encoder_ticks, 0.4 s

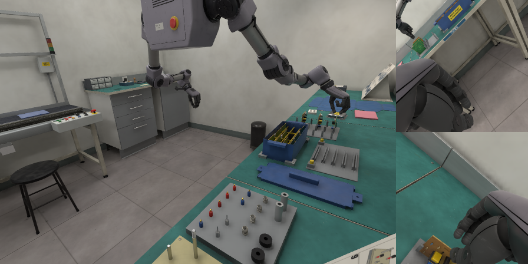R joints 36 16 40 -27 -69 84, 567 -550 110, 0 -4 -100, 9 -99 4, 13, tips 15 33 124, 22 61 125, 5 61 126, -11 40 66, -27 38 60. L joints 8 26 86 68 -96 -95, 409 324 72, 5 -9 -99, 10 99 -9, 8, tips 15 -35 124, 21 -58 125, 5 -58 125, -11 -40 66, -27 -38 59. Torso joints 584. Base. Camera -670 -659 427, 69 62 -36, 65 -76 -6
2454,2233,2507,1741,1260,3004,13,15,33,124,22,61,125,5,61,126,-11,40,66,-27,38,60,2140,2344,3022,2823,959,967,8,15,-35,124,21,-58,125,5,-58,125,-11,-40,66,-27,-38,59,584,0,0,2048

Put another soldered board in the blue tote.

2458,2230,2475,1729,1288,3023,13,15,33,124,22,61,125,5,61,126,-12,40,65,-27,38,60,2139,2345,3022,2824,959,967,8,15,-36,124,21,-59,125,5,-58,125,-11,-40,66,-28,-38,59,584,0,0,2048
